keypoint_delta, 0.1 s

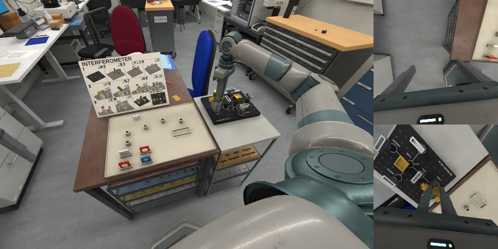R 174 468 623, 0 100 1, -62 1 -79, 25. L -541 402 191, 0 100 0, 87 0 50, 128. Camera 1339, 0 74 67, 100 0 0

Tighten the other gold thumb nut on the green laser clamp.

R500500500499500495501500505 L500500500
